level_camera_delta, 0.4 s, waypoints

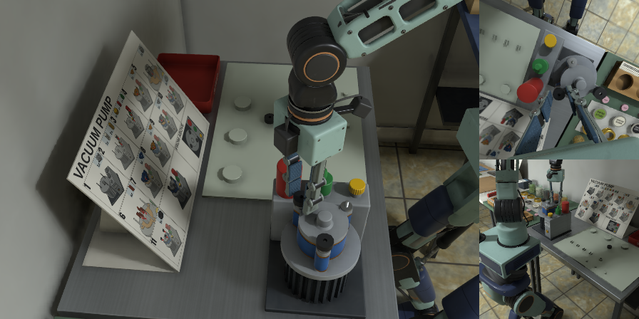R 88 664 548, 0 100 0, 54 0 -84, 35. Base. Camera 873, -2 73 69, 100 2 0

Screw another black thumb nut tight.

R500499500500467500500 B500500500
